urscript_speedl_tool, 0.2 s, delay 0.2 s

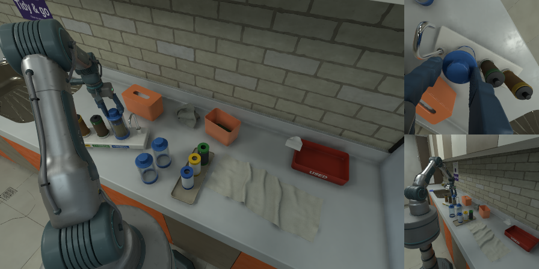R -432 691 721, 0 100 -1, -99 0 -13, 56. Base. Camera 901, 1 76 65, 100 -1 0

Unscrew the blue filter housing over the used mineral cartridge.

speedl(in_tool([-0.037, -0.007, 0.003, -0.01, -0.01, 1.45]), a=5)
rq_move(96)
set_base([0.000, 0.000, 0.00])
